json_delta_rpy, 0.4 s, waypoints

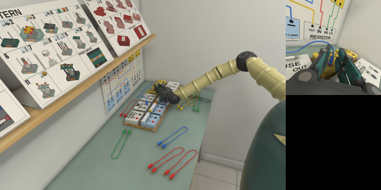R 1032 -303 902, 96 -25 -12, -25 -97 0, 22. Base. Camera 14 616 1647, 69 -52 -51, -63 -77 -6

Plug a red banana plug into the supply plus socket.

{"arm": {"position": {"x": -70.8, "y": 23.9, "z": 39.1}, "rotation": {"roll": 1.6, "pitch": 5.3, "yaw": -2.7}}, "base": {"forward": 0.2, "left": 0.0, "turn_left": 0.0}}
